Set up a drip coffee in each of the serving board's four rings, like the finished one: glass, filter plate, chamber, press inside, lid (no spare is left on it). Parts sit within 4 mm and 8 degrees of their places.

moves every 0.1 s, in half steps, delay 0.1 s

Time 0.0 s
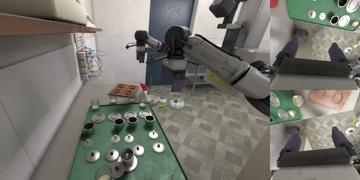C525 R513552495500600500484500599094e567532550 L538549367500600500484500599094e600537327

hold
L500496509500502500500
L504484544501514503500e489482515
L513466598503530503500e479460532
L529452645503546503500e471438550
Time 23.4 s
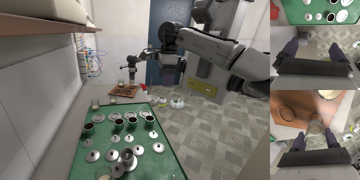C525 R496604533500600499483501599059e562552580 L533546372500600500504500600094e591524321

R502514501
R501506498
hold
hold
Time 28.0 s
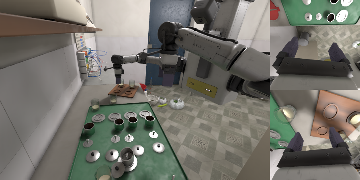C525 R467596491500600500484501599080e520558552 L533546372500600500504500600094e591524321

R434502409
R434504409
R434506409
R434508409
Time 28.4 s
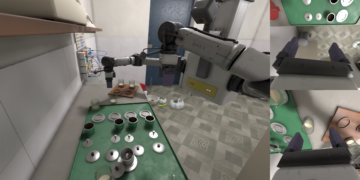C525 R452596470501600499484501599080e507559530 L533546372500600500504500600094e591524321

R435510410
R440514414
R447518423
R454524437
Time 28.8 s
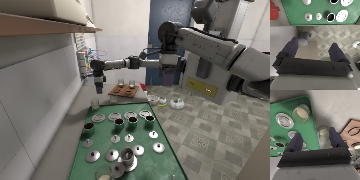C525 R439598450501600499484501599080e499559505 L533546372500600500504500600094e591524321

R470530460
R484532482
R495524498
R497514501
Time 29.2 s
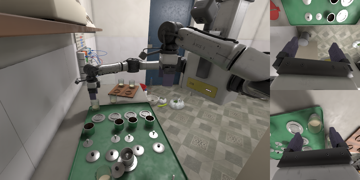C525 R432604440500600499483501599080e498560488 L533546372500600500504500600094e591524321

R497506501
hold
hold
hold
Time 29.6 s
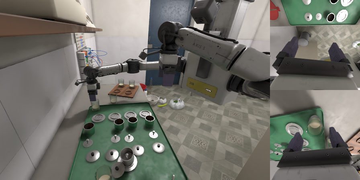C525 R432606440500600499483501599080e498561488 L533546372500600500504500600094e591524321

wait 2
R503514499
R506528501
R505534502
R501534503
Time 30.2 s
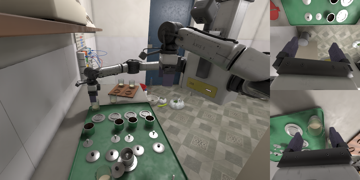C525 R433608440500600499484501599080e498563489 L533546372500600500504500600094e591524321

R500532500
R500530500500500500486
R500522500
R500512500
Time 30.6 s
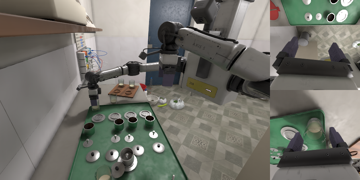C525 R433616441500600499484501599080e499566489 L533546372500600500504500600094e591524321

hold
hold
R500500500501500498477
hold
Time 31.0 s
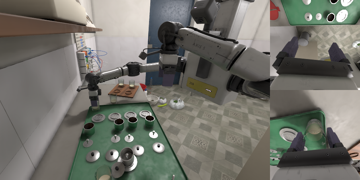C525 R433617440500600499484501599066e499567488 L533546372500600500504500600094e591524321

hold
hold
hold
hold
R499480502
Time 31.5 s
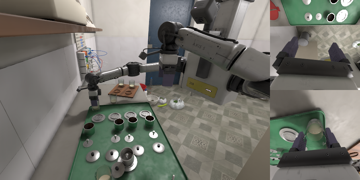C525 R433617441501600500484500599059e499567488 L533546372500600500504500600094e591524321

R501458503
R501444512
R506442525
R516444538
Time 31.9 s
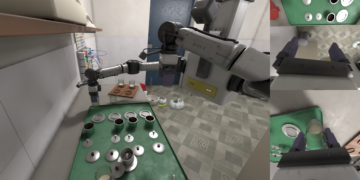C525 R433608442500600500484500599059e498563490 L533546372500600500504500600094e591524321

R524450550500500500500
R530458564
R534464575
R539472588
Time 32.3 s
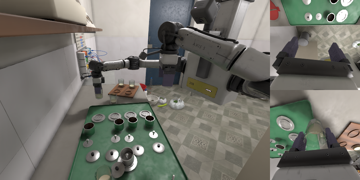C525 R439598454500600500483500599059e499559505 L533546372500600500504500600094e591524321

R542480596
R543486598
R543490598
R543494598
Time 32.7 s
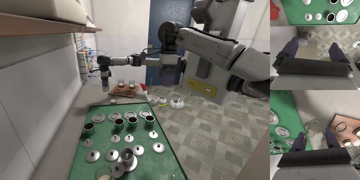C525 R448594475500600500484500599059e505558527 L533546372500600500504500600094e591524321

R543500598
R542506596
R539510590
R531518578
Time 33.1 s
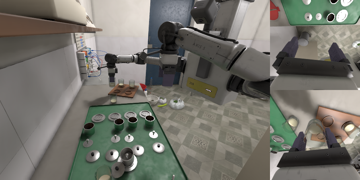C525 R457594496500600500484500599059e516558547 L533546372500600500504500600094e591524321

R526528564
R520538548
R513542534
R507540519
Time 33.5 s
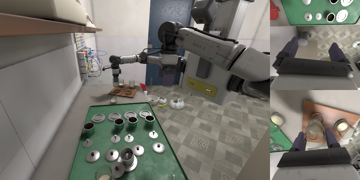C525 R462601509500600500483500599059e526558558 L533546372500600500504500600094e591524321

R504534506
R502522501
R500512500
R499504502
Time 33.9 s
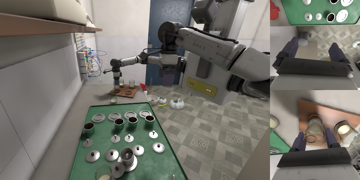C525 R463608511500600500484500599059e527560559 L533546372500600500504500600094e591524321

hold
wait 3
R500502500
R500508500
R500510500
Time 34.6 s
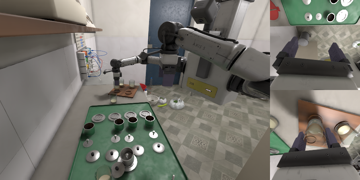C525 R462608511500600500484500599059e528560560 L533546372500600500504500600094e591524321

R500510500
R500510500
R498510499
R498510499
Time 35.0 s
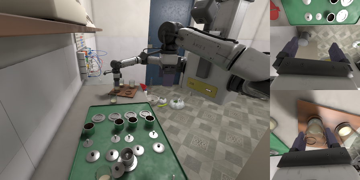C525 R463611511500600500484500599059e527560559 L533546372500600500504500600094e591524321

R500510500
R500510500
R499510502
R499510502
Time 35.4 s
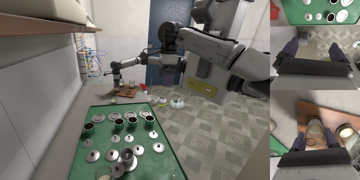C525 R462613511500600500484500599059e527561559 L533546372500600500504500600094e591524321

R500510500
R500508500
hold
hold
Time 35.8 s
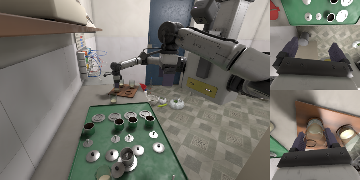C525 R462615511500600500484500599059e527561559 L533546372500600500504500600094e591524321

hold
R500504500500500500514
hold
hold
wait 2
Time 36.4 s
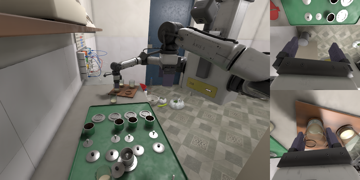C525 R462615511500600500484501599068e527561559 L533546372500600500504500600094e591524321

hold
hold
hold
R502480501
R502458501
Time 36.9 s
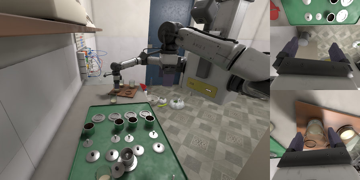C525 R462615511501600500483500599073e527561559 L533546372500600500504500600094e591524321

R500440500
R498434495500500500507
R499444478e487486490
R500456456e478486481
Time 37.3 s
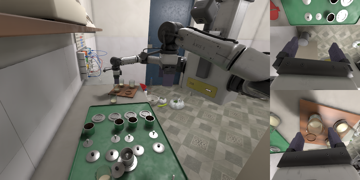C525 R462604511500600500484500599073e527559560 L533546372500600500504500600094e591524321

R499472429
R496482411
R496490397
R497496395
